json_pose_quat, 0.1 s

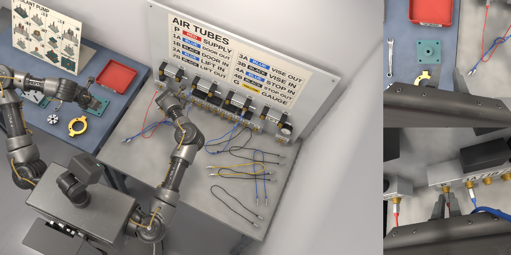R 751 -77 76, 61 -3 -79, -5 -100 0, 12. L 494 239 202, 34 -7 -94, -20 -98 0, 28. Base. Camera -132 -440 1692, 42 14 -90, 40 -92 5
{"right": {"position": [0.751, -0.077, 0.076], "rotation": [0.010, 0.946, -0.023, 0.323], "gripper": 0.012}, "left": {"position": [0.494, 0.239, 0.202], "rotation": [0.016, 0.979, -0.100, 0.176], "gripper": 0.028}, "base": [0.000, 0.000, 0.000]}

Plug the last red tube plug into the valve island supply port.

{"right": {"position": [0.756, -0.077, 0.077], "rotation": [0.008, 0.943, -0.023, 0.332], "gripper": 0.000}, "left": {"position": [0.495, 0.239, 0.201], "rotation": [0.016, 0.979, -0.100, 0.175]}}
